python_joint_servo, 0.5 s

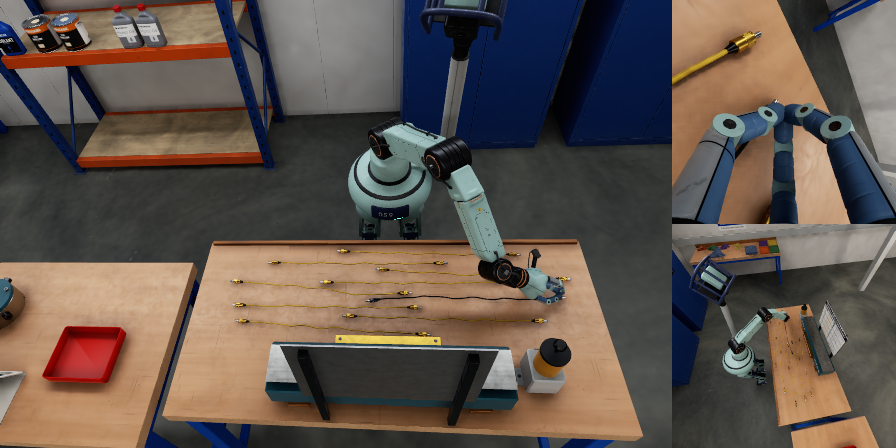R joints -30 50 84 -95 -44 110, 473 504 40, -2 84 -55, 86 29 42, 0, tips 0 -7 147, 4 4 147, -8 4 147. Torso joints 280. Base. Camera 1204 -18 1310, -62 -11 -78, -6 99 -10
arm.servo_j([-0.525, 0.872, 1.468, -1.665, -0.775, 1.915])
arm.gripper.move(0.000)
arm.move_thumb(0.000, -0.007, 0.147)
arm.move_index(0.004, 0.004, 0.147)
arm.move_middle(-0.008, 0.004, 0.147)
torso.move(0.280)
base.move(0.000, 0.000, 0.000)

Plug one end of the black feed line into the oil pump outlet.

arm.servo_j([-0.520, 0.911, 1.430, -1.688, -0.795, 1.913])
arm.gripper.move(0.027)
arm.move_thumb(0.000, -0.021, 0.147)
arm.move_index(0.019, 0.011, 0.146)
arm.move_middle(-0.019, 0.011, 0.146)
